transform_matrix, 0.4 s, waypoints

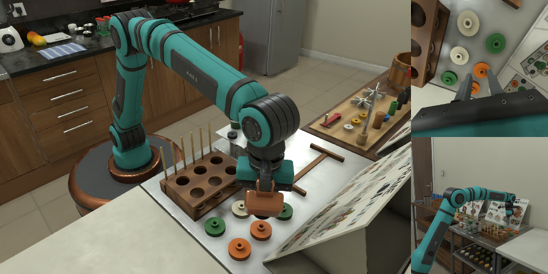R 846 -319 73, -1 0 -100, 93 36 -1, 33. Camera 997 -751 570, -46 69 -56, 85 52 -5
matrix: -0.358 0.934 -0.009 0.846 0.934 0.358 0.001 -0.319 0.005 -0.008 -1.000 0.073; gripper: 0.033

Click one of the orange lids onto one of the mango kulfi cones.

matrix: -0.346 0.938 0.002 0.854 0.938 0.346 -0.001 -0.334 -0.002 0.001 -1.000 0.056
